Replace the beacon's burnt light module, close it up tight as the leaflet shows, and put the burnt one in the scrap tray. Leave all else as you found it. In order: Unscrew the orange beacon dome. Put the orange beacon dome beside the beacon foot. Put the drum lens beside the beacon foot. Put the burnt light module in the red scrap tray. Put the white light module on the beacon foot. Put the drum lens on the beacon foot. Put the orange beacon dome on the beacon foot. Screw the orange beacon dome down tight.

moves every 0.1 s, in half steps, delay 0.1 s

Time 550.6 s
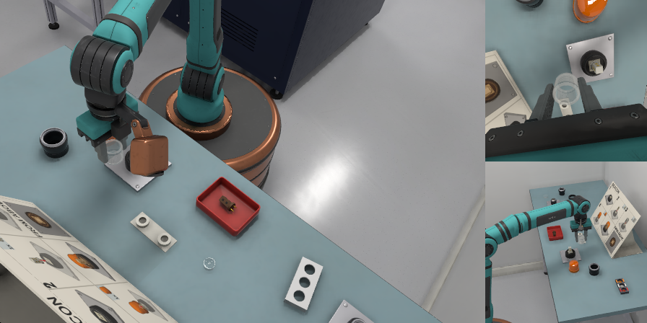C552 R465688393499600499562501578039

R543506559
R533514548
R519520529
R511518517
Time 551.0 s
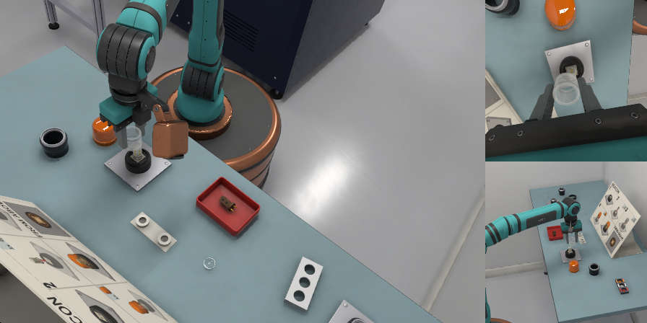C552 R472689403499600499562501578039

R504512508
R502506504
hold
hold
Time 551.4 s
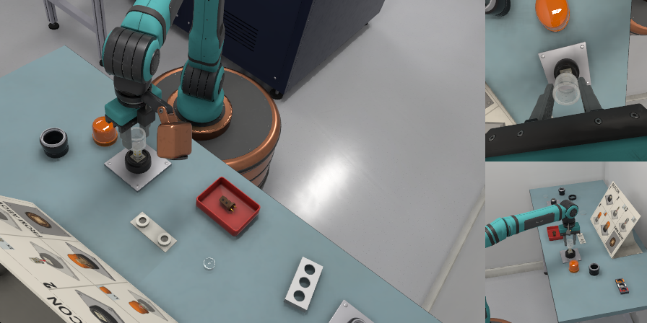C552 R473692404499600500562501578039

hold
R501500503
R502502501
R502506501
R502510501
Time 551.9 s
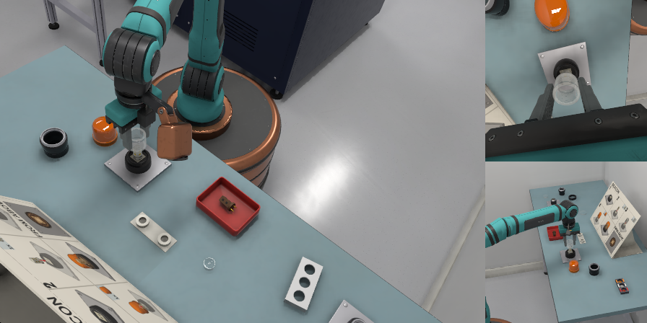C552 R474693404499600500562501578039

R500512500
R500512500
R501512503
R501514503
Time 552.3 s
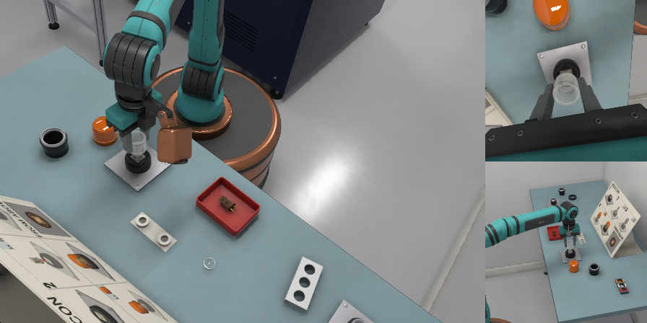C552 R474695404499600500562501578039

R502514504
R501514503
R501514503
R501512503
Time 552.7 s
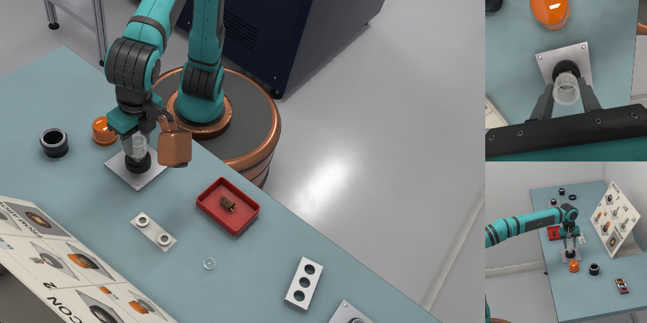C552 R474698404499600500562501578039

R501512503
R501512503
R501508503
R501504503
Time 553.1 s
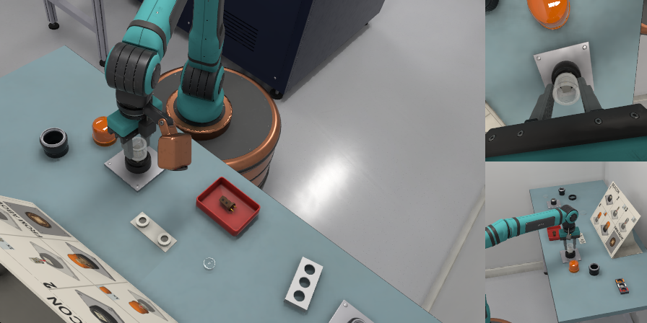C552 R474700404499600500562501578039

hold
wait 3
R499500504
R498502503
R499502502
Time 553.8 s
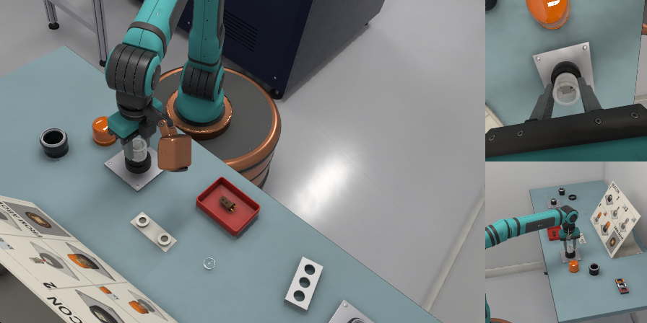C552 R474701404499600500562501578039

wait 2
R501498503
hold
R501500503
hold
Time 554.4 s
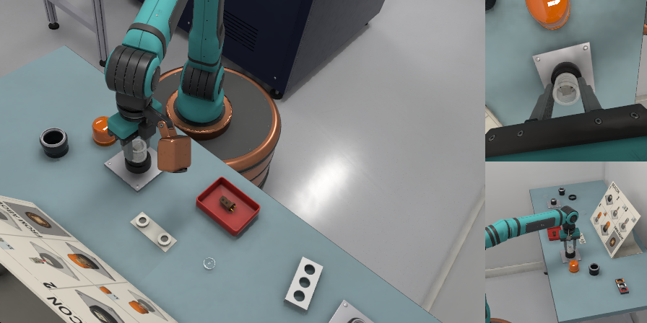C552 R474702404499600500562501578039

hold
R501500503
hold
R502502501
hold
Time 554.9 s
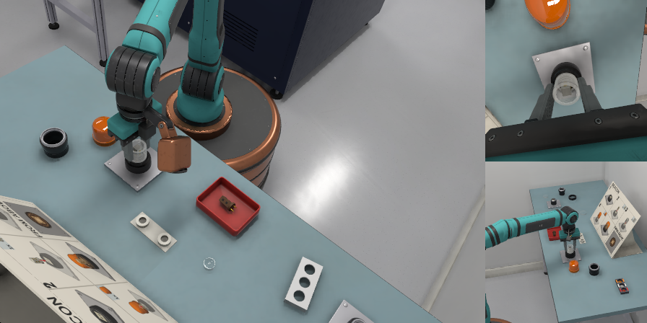C552 R474702404499600500562501578039

R500500500
R501496503
hold
R501496503
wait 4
R499498502
R498498503
R498500503
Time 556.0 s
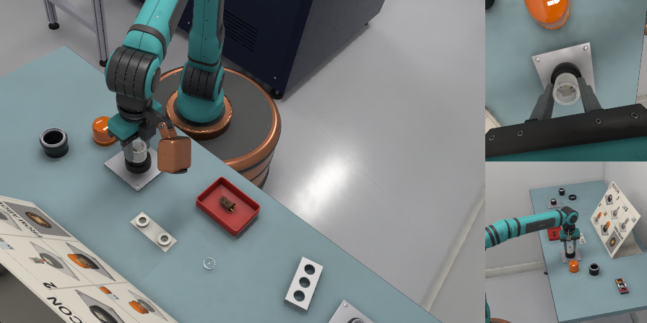C552 R474702404499600500562501578039

R499500504
R501502503
hold
R501502503
R501498503
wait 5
R501498503500500500515
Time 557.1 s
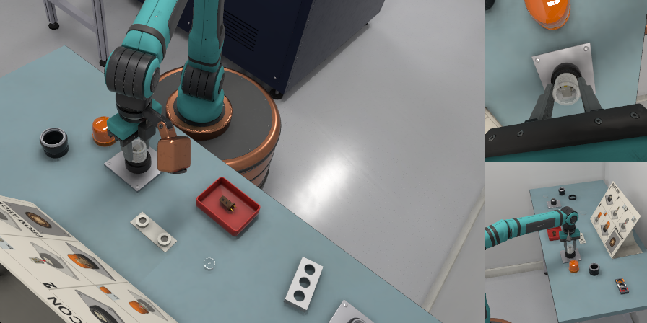C552 R473703404499600500562501578039

hold
hold
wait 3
R501486503
R499474504500500500504
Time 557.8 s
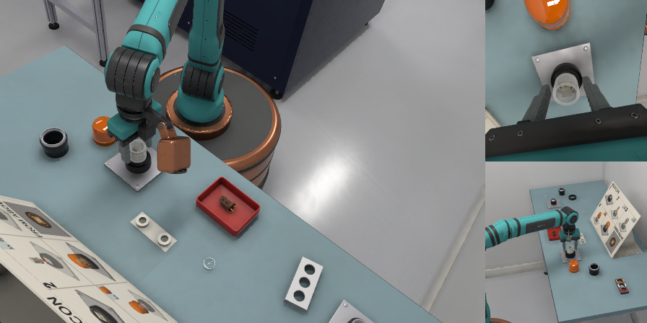C552 R474703404500600500562500578054

R501454506
R498438511498500499509
R479438525
R454448541500500500508
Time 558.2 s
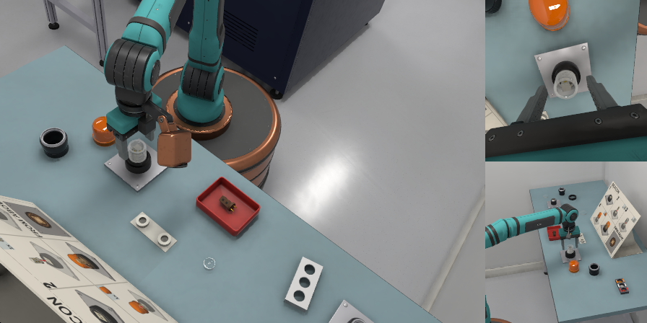C552 R474697405500600500562501578068

R431468558
R419484564
R416496569
R420504567500500500500
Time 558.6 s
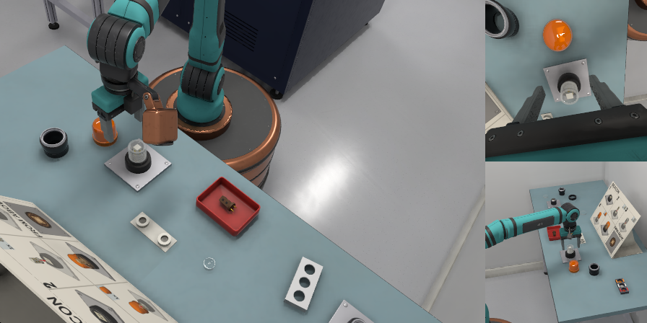C552 R464691412500600499562500578076

R434522560
R452538547
R471544529
R487538516
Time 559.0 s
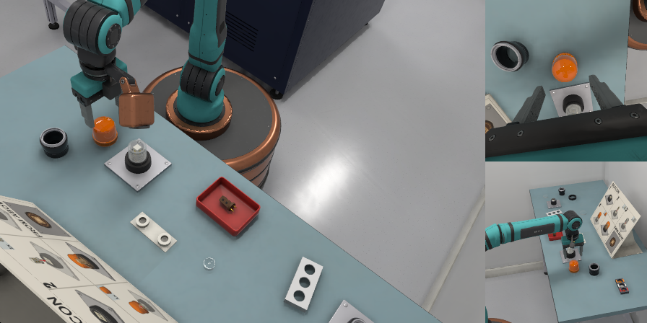C552 R453694422500600499562500578076

R496522507
hold
hold
R501498503
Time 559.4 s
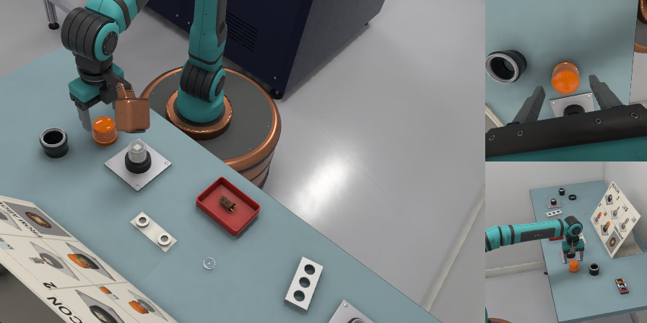C552 R451699423500600500562500578076

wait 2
R502504501
R503512499500500500503
R502524497
R503532495500500500497
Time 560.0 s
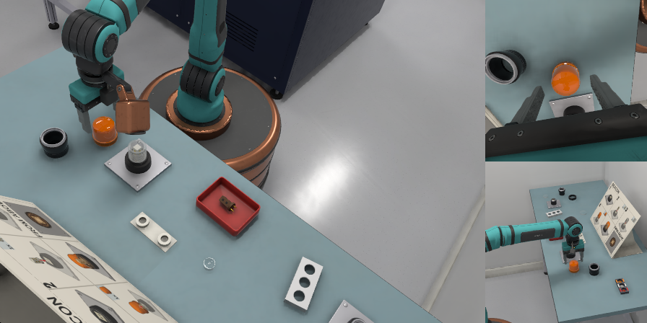C552 R452700423500600500562500578079

R502540497
R501542498500500500497
R499542502
R499540502500500500497
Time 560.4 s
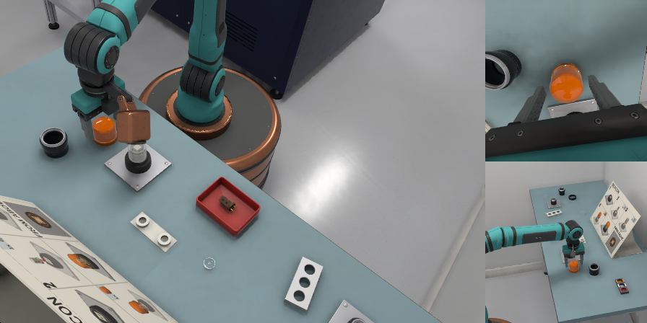C552 R452707422500600500562500578073

R501536503
R501526503
R501516503
R501506503
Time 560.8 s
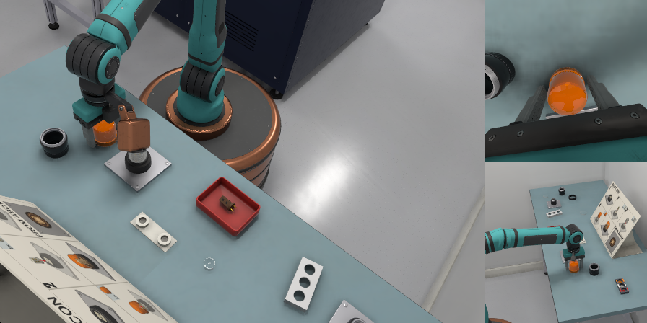C552 R452713422500600500562500578070

hold
R499498502500500500503
hold
R501498503500500500497
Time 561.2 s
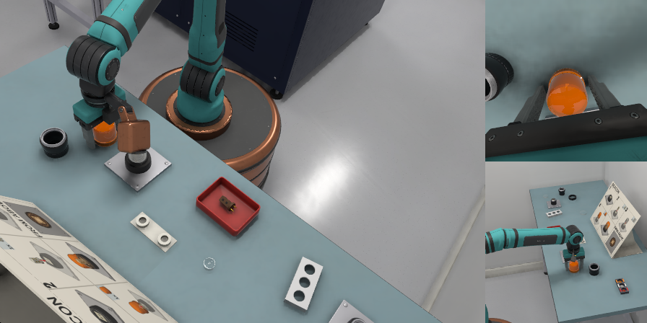C552 R452714422500600500562500578073

hold
hold
hold
hold
R501498503500500500495
